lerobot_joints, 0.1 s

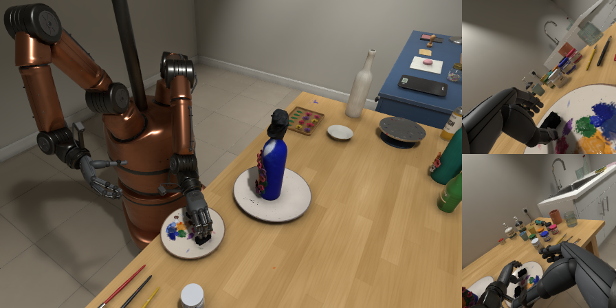R joints 70 3 3 141 101 58 -76, 332 -389 190, 71 64 -30, 61 -77 -18, 81, tips 13 -10 103, 18 89 104, 3 89 105, -11 90 102. L joints -47 81 -8 74 23 -33 -18, 544 -330 37, 43 -34 -84, -72 43 -54, 43, tips 13 -10 105, 17 -66 105, 3 -66 105, -11 -66 102. Torso joints 6. Camera 895 -713 739, -42 66 -63, 84 55 1
{"right_j1.pos": 70.1, "right_j2.pos": 3.5, "right_j3.pos": 3.1, "right_j4.pos": 141.3, "right_j5.pos": 100.7, "right_j6.pos": 57.7, "right_j7.pos": -76.4, "right_grip.pos": 100, "right_thumb_x.pos": 12.5, "right_thumb_y.pos": -10.3, "right_thumb_z.pos": 103.3, "right_index_x.pos": 17.8, "right_index_y.pos": 89.0, "right_index_z.pos": 104.3, "right_middle_x.pos": 3.3, "right_middle_y.pos": 89.5, "right_middle_z.pos": 105.3, "right_ring_x.pos": -10.6, "right_ring_y.pos": 89.9, "right_ring_z.pos": 102.2, "left_j1.pos": -46.6, "left_j2.pos": 80.6, "left_j3.pos": -7.9, "left_j4.pos": 73.7, "left_j5.pos": 22.8, "left_j6.pos": -33.0, "left_j7.pos": -17.8, "left_grip.pos": 53, "left_thumb_x.pos": 12.5, "left_thumb_y.pos": -10.3, "left_thumb_z.pos": 104.7, "left_index_x.pos": 17.3, "left_index_y.pos": -66.3, "left_index_z.pos": 105.5, "left_middle_x.pos": 3.2, "left_middle_y.pos": -65.5, "left_middle_z.pos": 105.3, "left_ring_x.pos": -10.9, "left_ring_y.pos": -66.4, "left_ring_z.pos": 102.4, "t1.pos": 5.8}

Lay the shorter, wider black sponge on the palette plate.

{"right_j1.pos": 70.1, "right_j2.pos": 3.5, "right_j3.pos": 3.0, "right_j4.pos": 141.4, "right_j5.pos": 100.7, "right_j6.pos": 57.7, "right_j7.pos": -76.4, "right_grip.pos": 100, "right_thumb_x.pos": 12.5, "right_thumb_y.pos": -10.2, "right_thumb_z.pos": 103.3, "right_index_x.pos": 17.8, "right_index_y.pos": 89.0, "right_index_z.pos": 104.3, "right_middle_x.pos": 3.3, "right_middle_y.pos": 89.5, "right_middle_z.pos": 105.3, "right_ring_x.pos": -10.6, "right_ring_y.pos": 89.9, "right_ring_z.pos": 102.2, "left_j1.pos": -47.5, "left_j2.pos": 75.2, "left_j3.pos": -7.8, "left_j4.pos": 80.2, "left_j5.pos": 22.7, "left_j6.pos": -34.1, "left_j7.pos": -17.6, "left_grip.pos": 56, "left_thumb_x.pos": 12.7, "left_thumb_y.pos": -10.8, "left_thumb_z.pos": 104.0, "left_index_x.pos": 17.2, "left_index_y.pos": -68.1, "left_index_z.pos": 105.2, "left_middle_x.pos": 3.1, "left_middle_y.pos": -68.2, "left_middle_z.pos": 105.3, "left_ring_x.pos": -10.4, "left_ring_y.pos": -68.4, "left_ring_z.pos": 102.0, "t1.pos": 5.8}
